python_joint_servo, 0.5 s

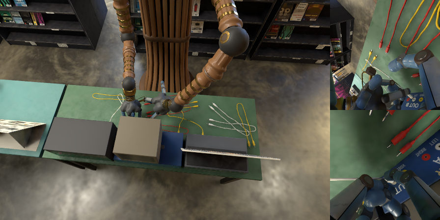R joints -32 -4 21 106 -4 -67 10, 663 -165 843, 58 2 -81, 81 3 58, 0, tips 0 17 153, 11 -1 179, 0 -24 111, -10 0 178. L joints 13 94 -147 90 -6 33 83, 540 -32 917, -38 -52 -77, 6 81 -58, 26, tips 0 23 163, 146 0 158, 0 -22 162, -144 0 159. Torso joints 500. Base. Camera 1098 121 2061, -41 -6 -91, -9 100 -3
right.servo_j([-0.550, -0.078, 0.358, 1.854, -0.074, -1.165, 0.177])
right.gripper.move(0.000)
right.move_thumb(0.000, 0.017, 0.153)
right.move_index(0.011, -0.001, 0.179)
right.move_middle(0.000, -0.024, 0.111)
right.move_ring(-0.010, 0.000, 0.178)
left.servo_j([0.226, 1.646, -2.559, 1.565, -0.099, 0.573, 1.448])
left.gripper.move(0.026)
left.move_thumb(0.000, 0.023, 0.163)
left.move_index(0.146, 0.000, 0.158)
left.move_middle(0.000, -0.022, 0.162)
left.move_ring(-0.144, 0.000, 0.159)
torso.move(0.500)
base.move(0.000, 0.000, 0.000)

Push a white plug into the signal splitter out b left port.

right.servo_j([-0.547, -0.067, 0.361, 1.844, -0.074, -1.165, 0.170])
right.move_thumb(0.000, 0.019, 0.150)
right.move_index(-0.005, 0.001, 0.169)
right.move_middle(0.000, -0.026, 0.113)
right.move_ring(0.005, -0.001, 0.169)
left.move_ring(-0.146, 0.000, 0.157)
